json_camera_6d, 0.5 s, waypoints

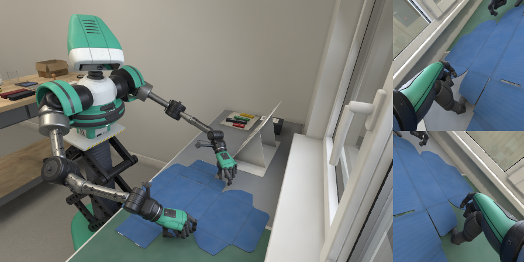R -52 358 853, 18 87 45, 98 -19 -3, 38, tips 14 10 113, 15 82 113, 6 43 74, -10 40 66, -21 39 59. L 128 234 1121, 4 97 24, -40 -21 89, 39, tips 13 -9 113, 15 -82 113, 6 -44 74, -10 -41 66, -21 -39 59. Base. Camera 710, 3 -90 -44
{"right": {"position": [-0.052, 0.358, 0.853], "rotation": [-0.060, -0.450, 0.891, 0.982, -0.186, -0.027], "gripper": 0.038, "thumb": [0.014, 0.010, 0.113], "index": [0.015, 0.082, 0.113], "middle": [0.006, 0.043, 0.074], "ring": [-0.010, 0.040, 0.066], "little": [-0.021, 0.039, 0.059]}, "left": {"position": [0.128, 0.234, 1.121], "rotation": [-0.915, 0.136, -0.379, -0.400, -0.208, 0.893], "gripper": 0.039, "thumb": [0.013, -0.009, 0.113], "index": [0.015, -0.082, 0.113], "middle": [0.006, -0.044, 0.074], "ring": [-0.010, -0.041, 0.066], "little": [-0.021, -0.039, 0.059]}, "base": [0.000, 0.000, 0.000]}

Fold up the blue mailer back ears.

{"right": {"position": [-0.031, 0.358, 0.853], "rotation": [-0.098, -0.450, 0.887, 0.978, -0.210, 0.002], "gripper": 0.022, "thumb": [0.023, 0.015, 0.110], "index": [0.015, 0.082, 0.113], "middle": [0.006, 0.043, 0.074], "ring": [-0.010, 0.040, 0.065], "little": [-0.022, 0.039, 0.059]}, "left": {"position": [0.129, 0.235, 1.117], "rotation": [-0.893, 0.149, -0.425, -0.448, -0.192, 0.873], "gripper": 0.023, "thumb": [0.024, -0.016, 0.110], "index": [0.014, -0.083, 0.113], "middle": [0.006, -0.043, 0.074], "ring": [-0.010, -0.040, 0.066], "little": [-0.021, -0.039, 0.059]}, "base": [0.000, 0.000, 0.000]}
